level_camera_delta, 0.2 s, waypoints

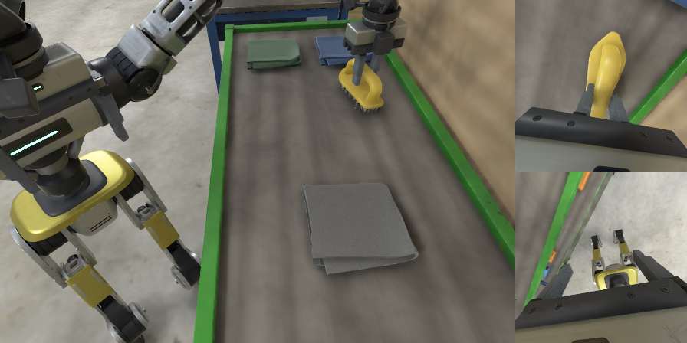R -241 262 267, 0 100 0, -69 0 -72, 110. L 227 381 611, 0 100 0, 97 0 24, 26. Camera 1449, -3 75 66, 100 4 0

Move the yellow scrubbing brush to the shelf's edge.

R499500500 L486479489500515500475
